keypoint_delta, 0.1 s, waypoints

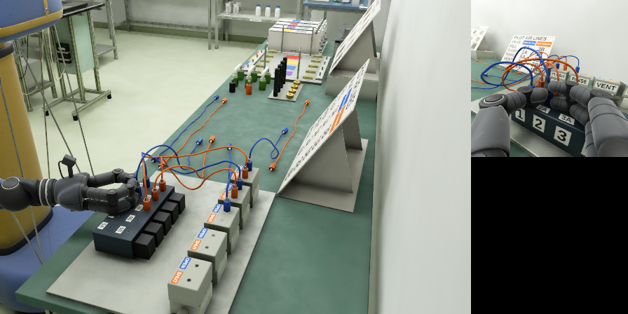R -212 541 806, 99 1 13, 13 -6 -99, 2, tips 0 -15 160, 15 7 161, -15 12 161. Camera 622, 1 49 87, 100 -2 0

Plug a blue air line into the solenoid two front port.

R499501500497500520503498478t500490499i500515499m500511499
